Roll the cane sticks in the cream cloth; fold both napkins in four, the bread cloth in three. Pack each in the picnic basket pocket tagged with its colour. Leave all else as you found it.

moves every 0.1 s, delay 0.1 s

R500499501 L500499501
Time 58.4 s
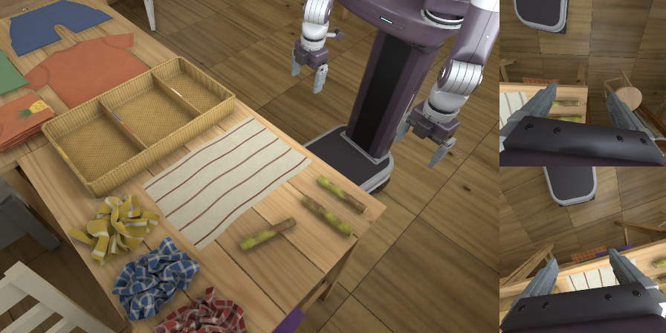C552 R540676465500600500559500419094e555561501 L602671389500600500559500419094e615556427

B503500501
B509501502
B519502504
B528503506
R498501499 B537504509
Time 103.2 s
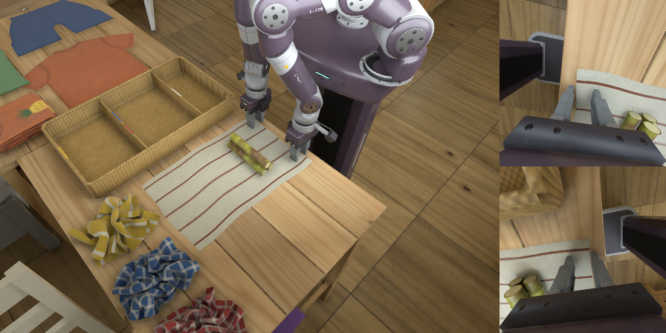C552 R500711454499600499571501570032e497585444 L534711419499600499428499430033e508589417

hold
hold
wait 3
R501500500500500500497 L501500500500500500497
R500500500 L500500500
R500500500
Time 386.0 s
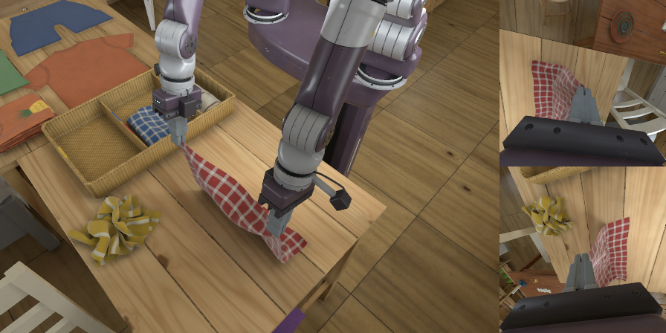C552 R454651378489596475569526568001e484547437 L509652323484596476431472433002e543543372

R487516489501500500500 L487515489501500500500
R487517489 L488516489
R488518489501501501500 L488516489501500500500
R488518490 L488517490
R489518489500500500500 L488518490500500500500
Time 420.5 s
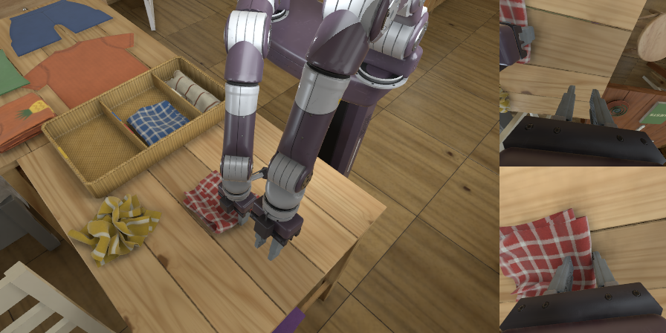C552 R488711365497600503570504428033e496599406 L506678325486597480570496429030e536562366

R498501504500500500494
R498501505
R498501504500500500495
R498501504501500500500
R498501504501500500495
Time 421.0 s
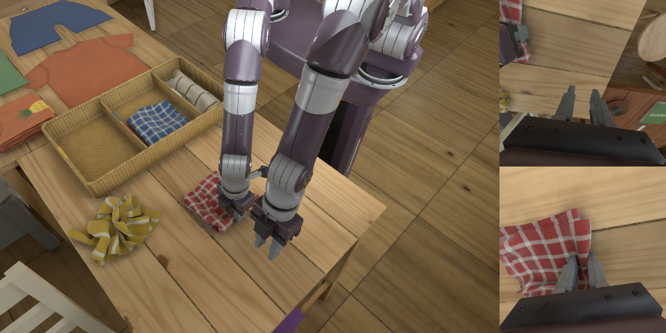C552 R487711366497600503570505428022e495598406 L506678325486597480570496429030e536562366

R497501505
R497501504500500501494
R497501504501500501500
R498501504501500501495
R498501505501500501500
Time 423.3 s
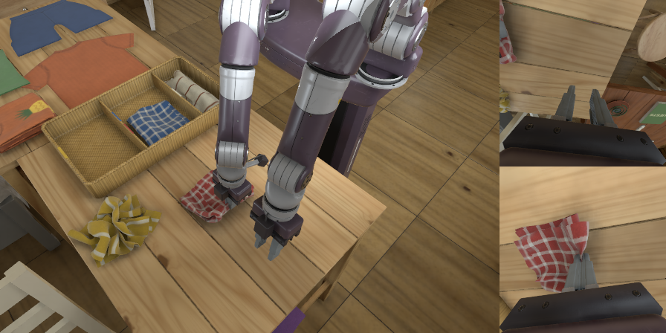C552 R484702370495600505570507429003e494588407 L506678325486597480570496429030e536562366

R498477508499500499500
R497475510
R497474511
R496474510499500499500
R496475511
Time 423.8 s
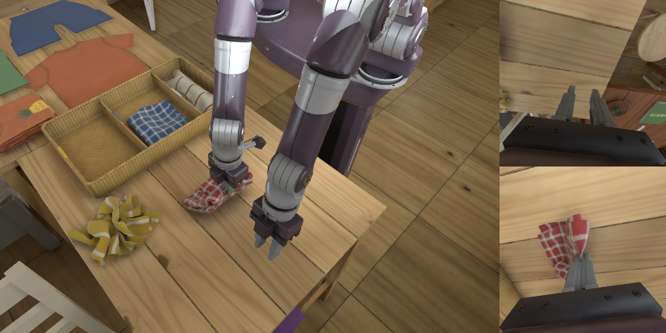C552 R483690373496600503570505429003e493575411 L506678325486597480570496429030e536562366

R495476512499500499500
R494477515499500499500
R493478516499500499500
R492479517499500499500
R492480518498500499500
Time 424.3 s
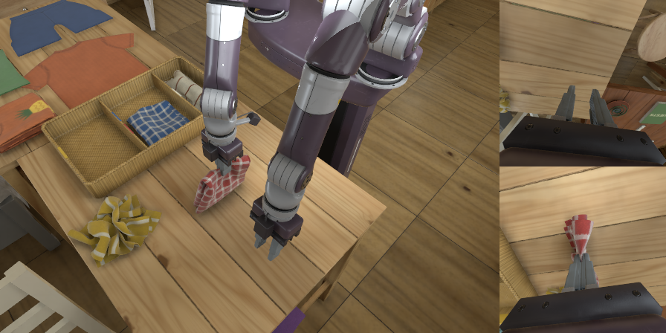C552 R480677380498600501570502429003e490562418 L506678325486597480570496429030e536562366

R492482517
R493485514499500499500
R495489510
R497493507
hold
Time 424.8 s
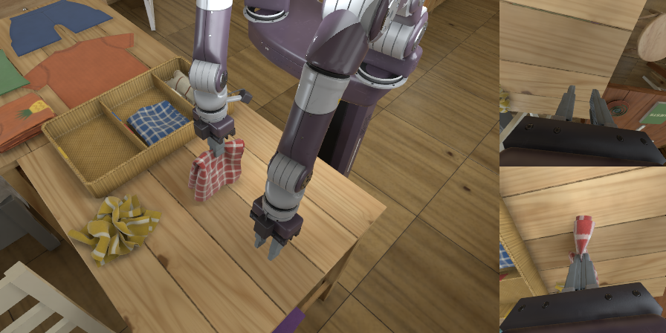C552 R476669387500600498570498429003e488553425 L506678325486597480570496429030e536562366

hold
hold
hold
hold
hold
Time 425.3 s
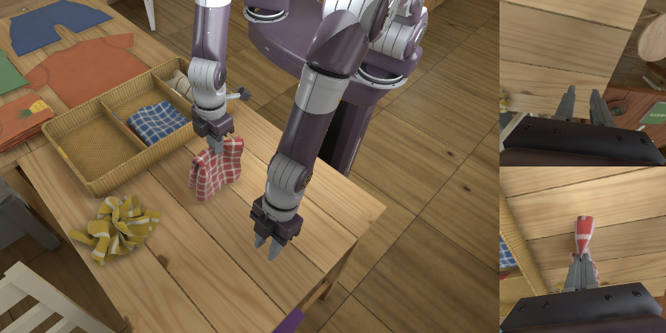C552 R475668388500600498570499429003e488553425 L506678325486597480570496429030e536562366

hold
hold
hold
hold
hold
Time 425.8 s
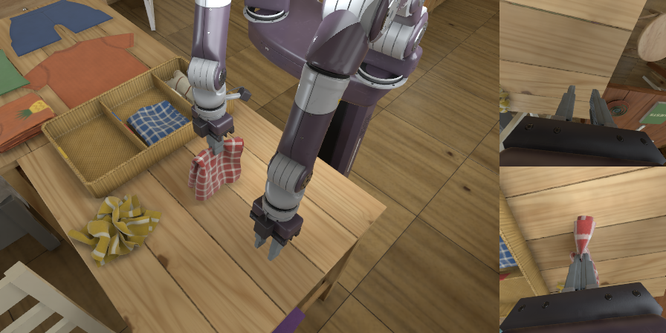C552 R475668388500600498570499429003e488553425 L506678325486597480570496429030e536562366

hold
hold
hold
hold
hold
R497499505499500500500
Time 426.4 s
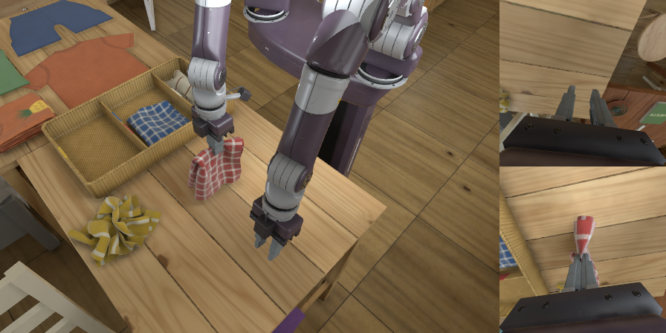C552 R475668388500600498570499429003e488553425 L506678325486597480570496429030e536562366

R494498510
R488498517498500499500
R483499523497500499500
R479499530497500499500
R476498534497500499500
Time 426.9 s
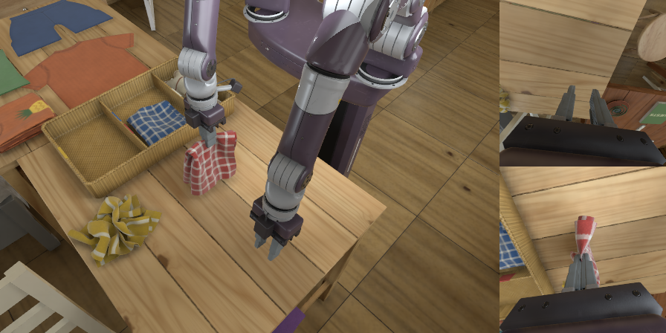C552 R469668395501600495570495429003e484551429 L506678325486597480570496429030e536562366

R474498535497501499500
R474499535497501499500
R474500534498500499500e476496519 Le500501501
R475500533497500499500e476497520
R476501531497500498500
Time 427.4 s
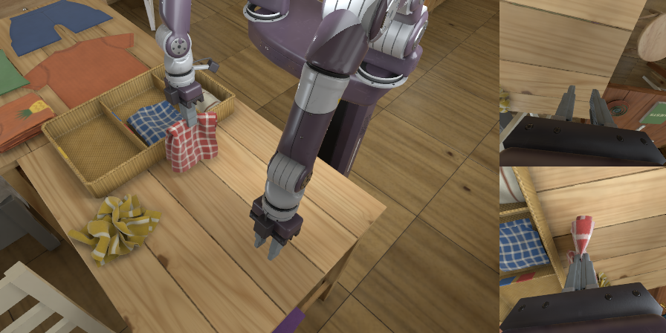C552 R455667413504599488570489429003e472547440 L506678325486597480570496429030e536562366

R477502528497500498500
R476502527497500499500
R477502527496500499500
R478502526496500498500
R478504524496500498500
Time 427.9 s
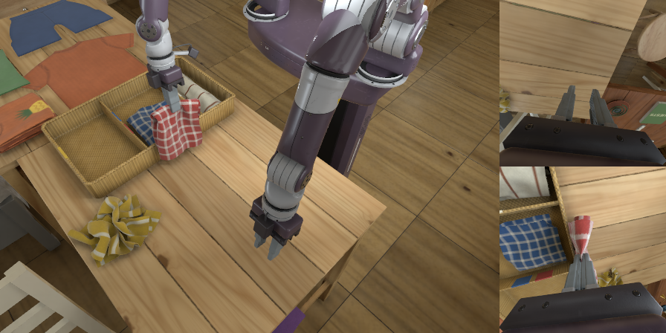C552 R442669427508598481569481430003e462548452 L506678325486597480570496429030e536563366

R480506522496500498500
R483508520496500498500
R484510519496500498500
R485511518496500497500
R485511517495500497500
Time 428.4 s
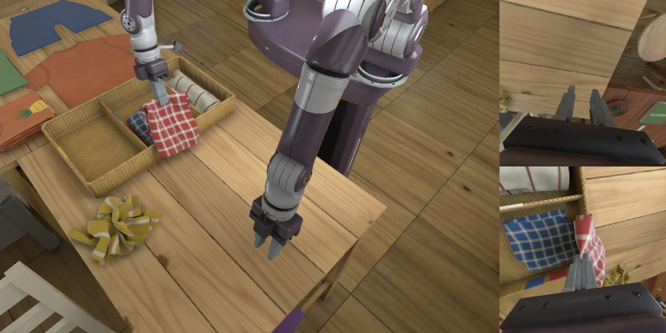C552 R431673438513596474568472432003e452554462 L506678325486597480570496429030e536563366

R485511517495500497500
R486511517495500497500
R486511517495500497500
R488511515496500498500
R489512514496500498500
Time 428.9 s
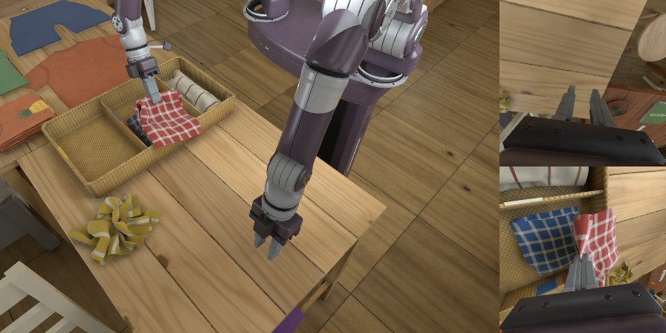C552 R423680446519592465566461436003e443564472 L506678325486597480570496429030e536562366

R489512513496500497500
R490512513496500497500
R490512512496500497500
R491512512497500498500
R491512511498500499500
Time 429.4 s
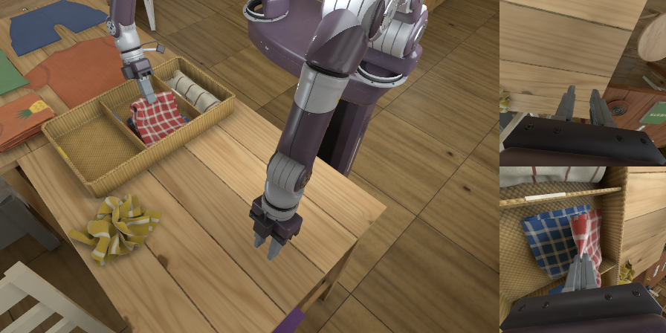C552 R417687453525587458564453439003e436574479 L506678325486597480570496429030e536562366

R492512511498500499500
R494511509
R494511508
R495511507
R495511507
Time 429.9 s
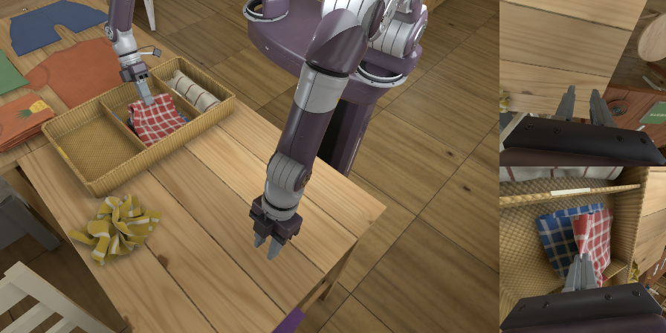C552 R412694458527586456563450441003e433584484 L506678325486597480570496429030e536562366

R495510506
R496510505
R497508504
R498506503
R500504502
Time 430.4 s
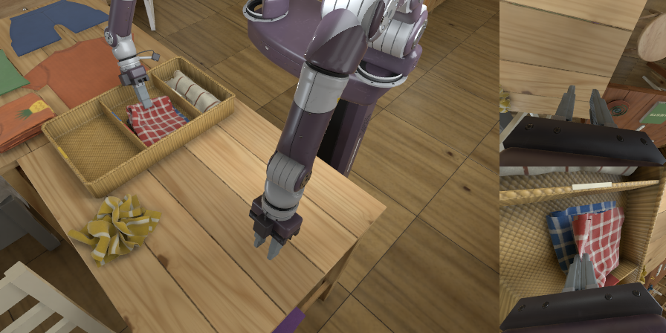C552 R409699461526586456563450440003e431590486 L506678325486597480570496429030e536562366

R500502501
R501500501
hold
hold
R501499500
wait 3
R502499499
hold
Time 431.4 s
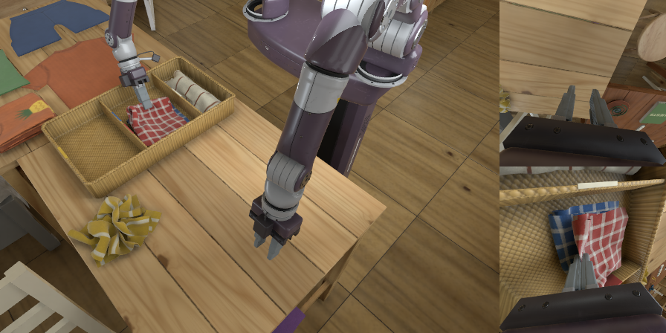C552 R409700461526586456563450440003e431592486 L506678325486597480570496429030e536563366

hold
hold
R500499502
R500499503
R500500505
R499501506
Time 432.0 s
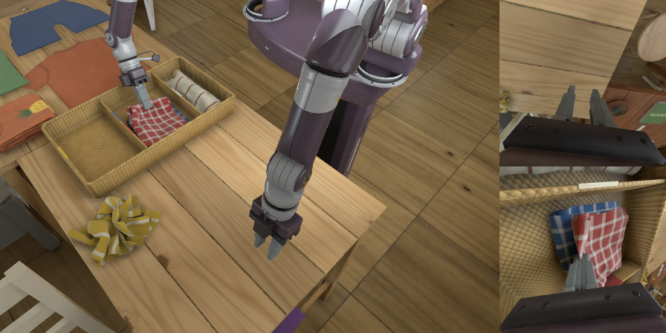C552 R409700461526586456563450440003e431592486 L506678325486597480570496429030e536563366

R499501505
R500500503
R500499502
hold
hold
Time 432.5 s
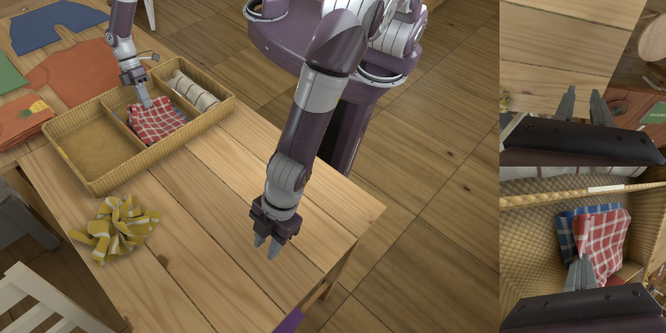C552 R408701464526586456563450440003e431593488 L506678325486597480570496429030e536563366

hold
hold
R501498500500500500504
hold
R501499500500500500509
R501499500
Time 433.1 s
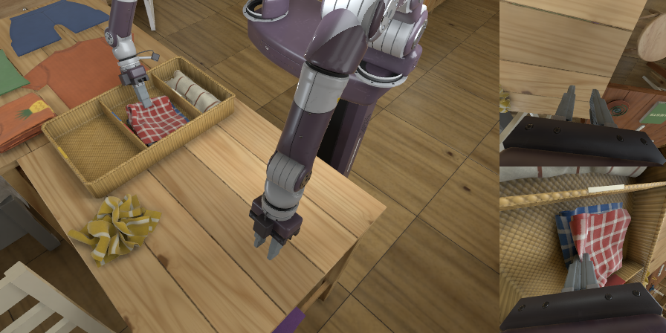C552 R408701464526586456563450440013e431593488 L506678325486597480570496429030e536563366

hold
hold
R501498500500500500509
hold
hold
hold
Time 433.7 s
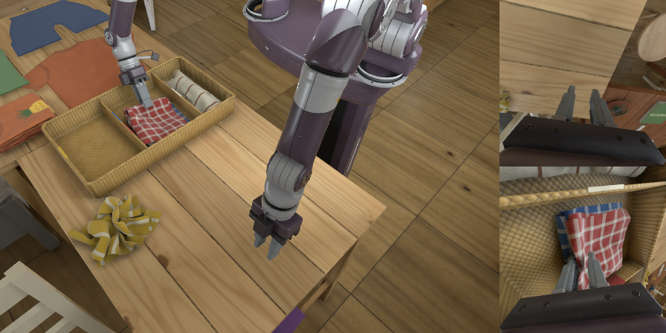C552 R408701464527586456563450440022e431593488 L506678325486597480570496429030e536563366

R501499501500500500506
R500498503
R498496505
R496494506
R495493508
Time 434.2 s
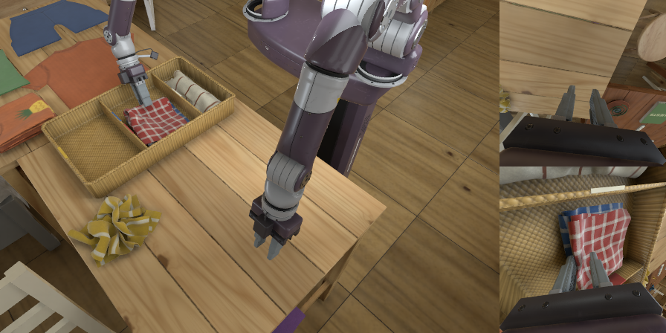C552 R407700465527586456563450440028e430593488 L506678325486597480570496429030e536563366

R494493509
R495492508500500501500
R495489507501500502500
R496485506503501503500
R496480505504501504500
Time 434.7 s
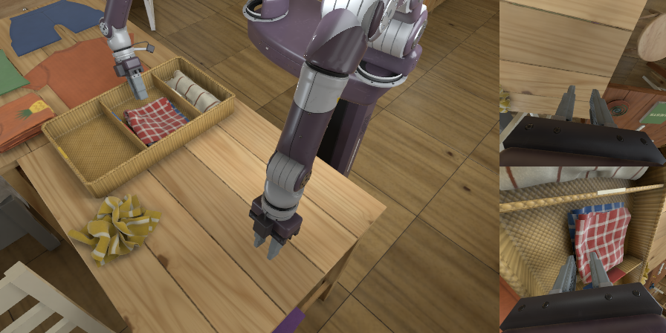C552 R403696469525587457564452440028e431591491 L506678325486597480570496429030e536563366

R500477502505500504500
R504477498506500505500
R510479492507500506500
R516480486508500506500
R519480481508500506500
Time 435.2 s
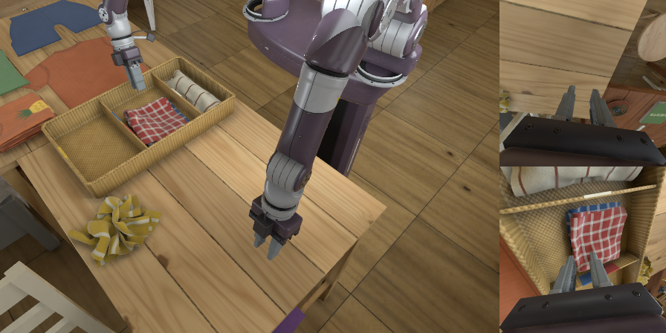C552 R405685468515593467567465434028e435576487 L506678325486597480570496429030e536563366

R520480480509500506500
R520481479509500505500
R520481480508500505500
R518483482507500505500
R514487486506500504500
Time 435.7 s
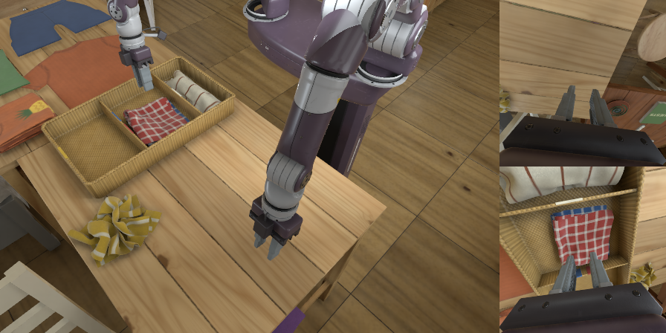C552 R415675457504598482570484430028e445559475 L506678325486597480570496429030e536563366

R509492492504500502500
R504496497
R501499500500500500500
hold
hold
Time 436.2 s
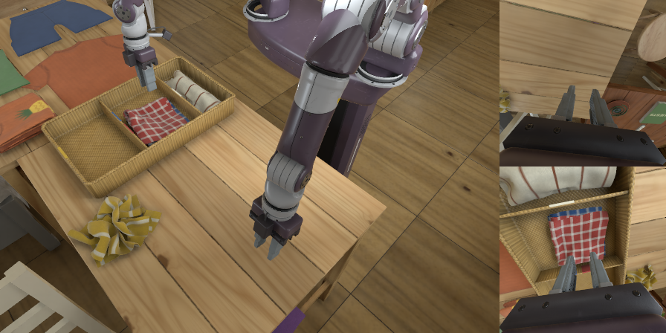C552 R418672454501599486570490429028e449554470 L506678325486597480570496429030e536563366

hold
B500499500
B501490500
B503476500
B504463500
B505460500
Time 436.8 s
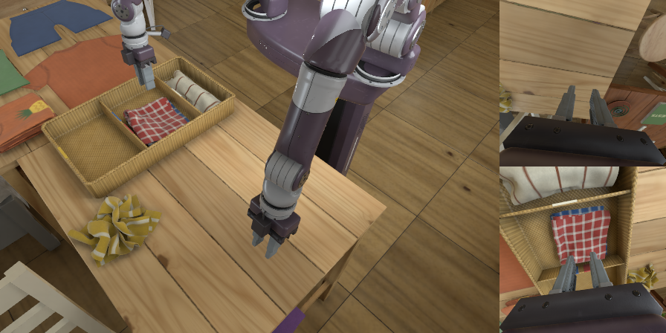C552 R416672456500599487570490429028e446554473 L504678327485597481570496429030e533563369

B504466499
B502480499
R506496496
hold
hold
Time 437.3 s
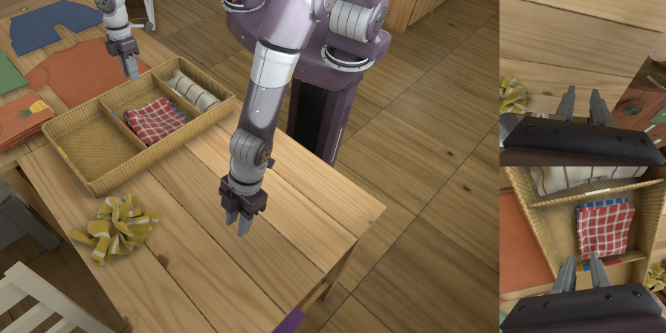C552 R403673467501599486570489429028e435554482 L490677338486597480570495428030e522563378

hold
hold
hold
hold
hold
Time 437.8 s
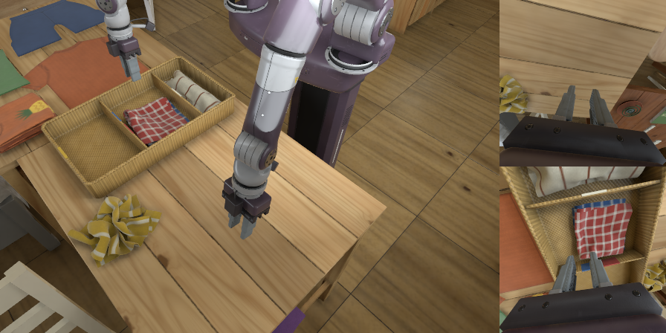C552 R404673466501599486570489429028e435554482 L491678337486597480570495428030e522563378

hold
hold
R500503501e499504500 L500502501e500504500
R500510501e499511500 L500510501e500511500
R501518501e499519500 L501518501e499519499
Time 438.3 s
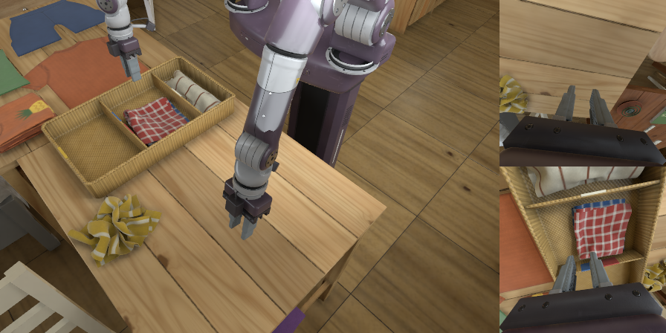C552 R404673466501599486570490429028e435554482 L492678337486597480570496428030e522563378

R501522500e499523499 L501522500e499523499
R501522500e499523499 L501522500e499523499
R501518500e501520500 L501519500e500520500
R501511501e502513500 L501511501e501513501
hold
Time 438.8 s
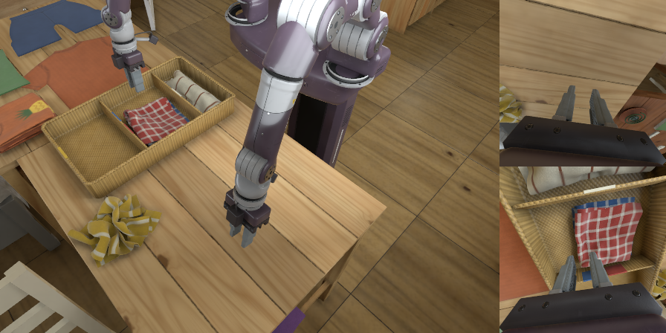C552 R404684466501599486570490429028e435565482 L491689337486597480570496428030e522574377

hold
R501499500 L501499500
hold
hold
R502499496500498501500 L500499501500501500500
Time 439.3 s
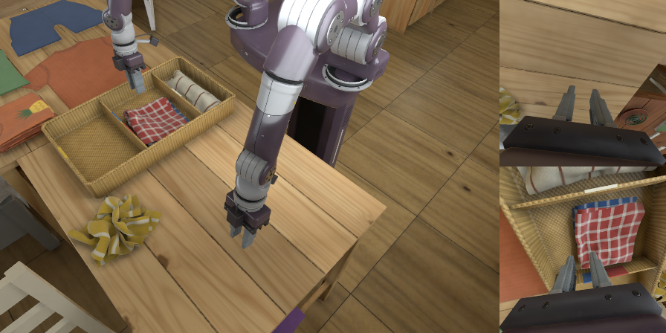C552 R404685466501599486570490429028e435566482 L491690337486597480570496428030e522575378

R503498490500496501500 L499499502500503499500
R503497481501493502500 L496499502500505499500
R503496473501489503500 L494499503500507499500
R504495465501486504500 L493499504500509498500
R505495461501485504500 L492499505500510498500
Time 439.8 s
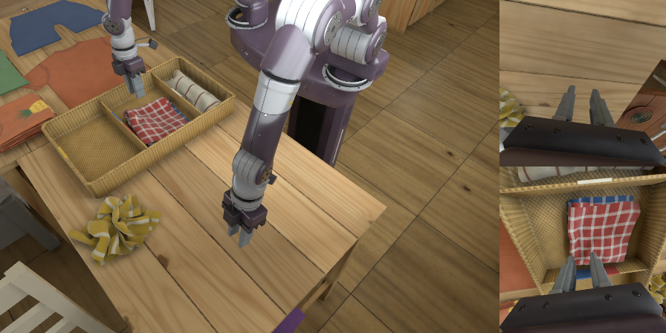C552 R405684458500599488577492437028e437566477 L490690338486597481564495424030e521575378

R505495458501484504500 L491499505499511498500
R505495458501484504500 L491498505499511498500
R504496459501484504500 L491498504500510498500
R505496459501483504500 L490498504500510498494
R505496459501483504500 L491498505500511498500
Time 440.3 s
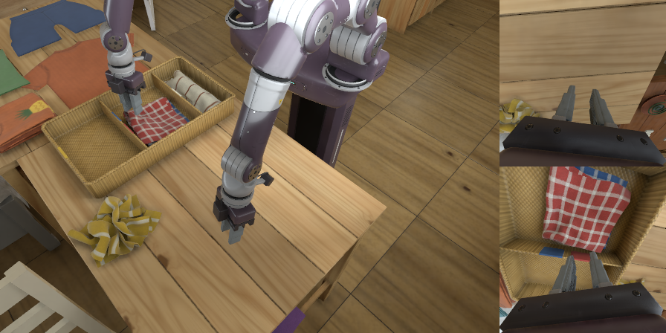C552 R407682436495599490592500462028e442567463 L484690340486598483548492413030e518576379

R505496459501484504500 L491498505500511498500
R505497460501484504500 L490499505500511498500
R505498461501484503500 L489499506499512498500
R504502463501485502500 L489499506499512497500
R503505466501485501500 L489500505500512497500
